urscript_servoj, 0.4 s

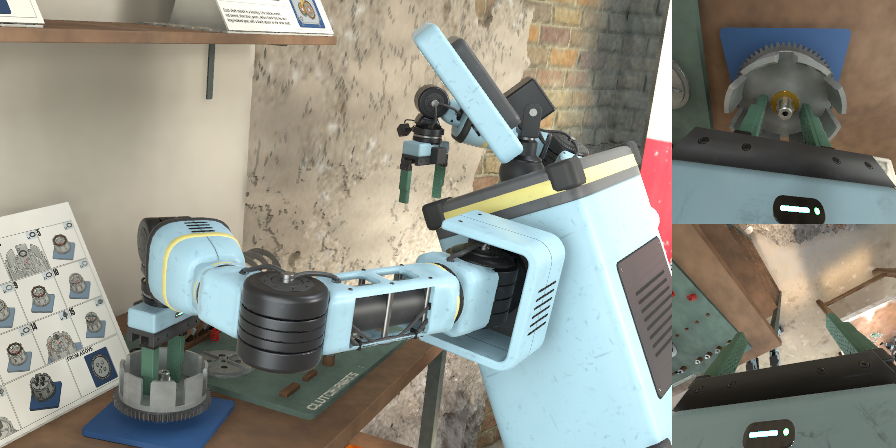R joints 142 63 -93 97 -76 107 -135, 480 -386 223, 0 0 -100, -16 -99 0, 110. L joints 122 79 -93 107 -88 92 -144, 441 456 64, 0 0 -100, -14 99 0, 46. Torso joints 405. Base. Camera -372 1327 602, 51 -82 -24, -83 -54 9
servoj([2.4785, 1.0920, -1.6250, 1.6859, -1.3243, 1.8758, -2.3550]) # right
rq_move(0) # right
servoj([2.1302, 1.3817, -1.6265, 1.8672, -1.5435, 1.5991, -2.5184]) # left
rq_move(149) # left
set_torso([0.405])
set_base([0.000, 0.000, 0.0000])

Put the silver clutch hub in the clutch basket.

servoj([2.1543, 1.3822, -1.5985, 1.8653, -1.5241, 1.6474, -2.5194]) # left
rq_move(125) # left
set_base([0.000, 0.000, 0.0003])
